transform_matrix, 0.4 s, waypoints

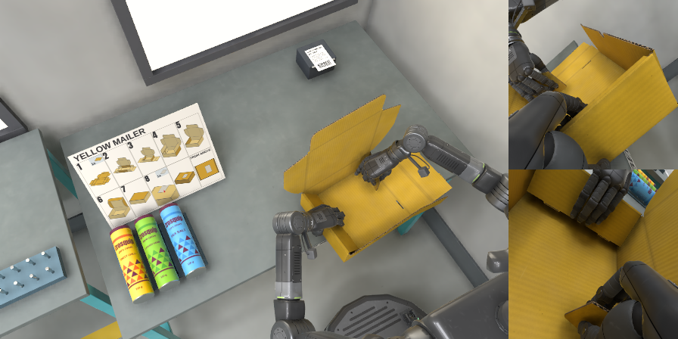R 512 -118 818, 0 0 -100, 12 99 0, 0, tips 17 31 122, 21 43 123, 5 42 123, -12 47 122, -28 88 109. L 436 103 810, 0 -17 -98, 2 98 -17, 58, tips 15 -22 123, 21 -97 126, 4 -95 125, -13 -91 121, -28 -92 108. Base. Camera 95 471 2112, 44 -17 -88, -43 -90 -4
right matrix: -0.993 0.121 -0.005 0.512 0.121 0.993 0.001 -0.118 0.005 0.000 -1.000 0.818; gripper: 0.000; thumb: 0.017 0.031 0.122; index: 0.021 0.043 0.123; middle: 0.005 0.042 0.123; ring: -0.012 0.047 0.122; little: -0.028 0.088 0.109
left matrix: -1.000 0.023 -0.005 0.436 0.024 0.984 -0.175 0.103 0.000 -0.175 -0.985 0.810; gripper: 0.058; thumb: 0.015 -0.022 0.123; index: 0.021 -0.097 0.126; middle: 0.004 -0.095 0.125; ring: -0.013 -0.091 0.121; little: -0.028 -0.092 0.108
base: 0.000 0.000 0.000

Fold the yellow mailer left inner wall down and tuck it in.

right matrix: -0.993 0.120 -0.004 0.512 0.120 0.993 0.001 -0.117 0.004 0.000 -1.000 0.818; thumb: 0.016 0.054 0.113; index: 0.018 0.027 0.113; middle: 0.005 0.037 0.119; little: -0.028 0.088 0.110
left matrix: -1.000 0.023 -0.005 0.436 0.024 0.985 -0.173 0.103 0.001 -0.173 -0.985 0.809; gripper: 0.020; thumb: 0.019 -0.053 0.118; index: 0.022 -0.084 0.127; middle: 0.003 -0.085 0.126; ring: -0.016 -0.073 0.121; little: -0.031 -0.071 0.112
